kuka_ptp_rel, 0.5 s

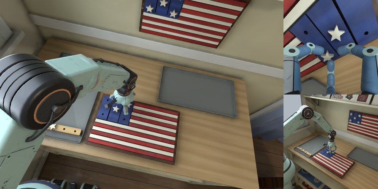R joints 27 46 91 3 39 -50, 490 -250 888, 0 0 -100, 94 35 0, 33, tips 0 -25 133, 21 12 133, -21 12 133. Torso joints 319. Base. Camera 160 -308 1647, 47 -3 -88, 14 -99 10

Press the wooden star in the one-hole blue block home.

PTP_REL {A1 -1.06, A2 -1.68, A3 3.74, A4 0.04, A5 -2.22, A6 -18.15}
GRIP(33.3)
